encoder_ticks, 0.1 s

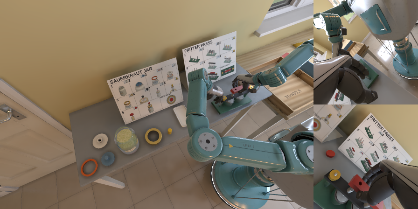R joints 114 3 -105 107 66 -84 110, 451 41 159, 0 -2 -100, 100 -6 0, 23, tips 15 28 124, 21 65 125, 4 65 126. L joints 105 63 -93 99 128 -80 -72, 432 258 193, 1 0 -100, 26 97 0, 45, tips 15 -17 125, 21 -77 125, 4 -77 126. Torso joints 296. Base. Camera 157 680 846, 50 -21 -84, -43 -90 -4
3347,2088,851,3262,2802,1091,3296,23,15,28,124,21,65,125,4,65,126,3237,2763,994,3173,3507,1141,1233,45,15,-17,125,21,-77,125,4,-77,126,296,0,0,2048

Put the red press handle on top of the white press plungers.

3347,2088,852,3261,2805,1091,3292,8,16,46,119,21,54,121,5,57,122,3237,2763,994,3173,3507,1141,1233,46,15,-16,125,21,-77,125,4,-77,126,296,0,0,2048
